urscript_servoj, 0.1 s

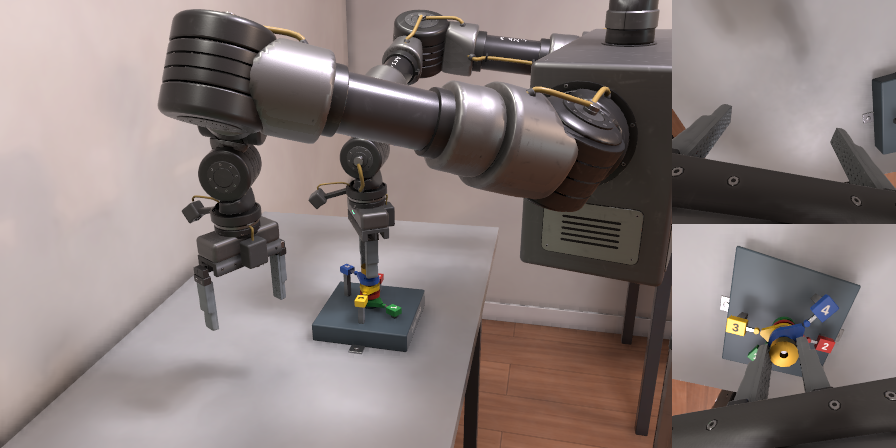R joints 100 -10 -107 94 -71 9 152, 428 63 114, 0 0 -100, 68 -73 0, 29. L joints 118 44 -127 114 -67 11 -41, 480 339 163, 0 0 -100, -28 -96 0, 110. Torso joints 708. Camera -90 982 626, 50 -78 -38, -85 -52 -5
servoj([1.7524, -0.1822, -1.8631, 1.6493, -1.2323, 0.1537, 2.6545]) # right
rq_move(189) # right
servoj([2.0538, 0.7763, -2.2172, 1.9853, -1.1660, 0.1946, -0.7139]) # left
rq_move(1) # left
set_torso([0.708])

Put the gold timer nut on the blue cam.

servoj([1.7487, -0.1832, -1.8662, 1.6460, -1.2304, 0.1516, 2.6527]) # right
rq_move(154) # right
servoj([2.0534, 0.7758, -2.2174, 1.9831, -1.1659, 0.1957, -0.7156]) # left
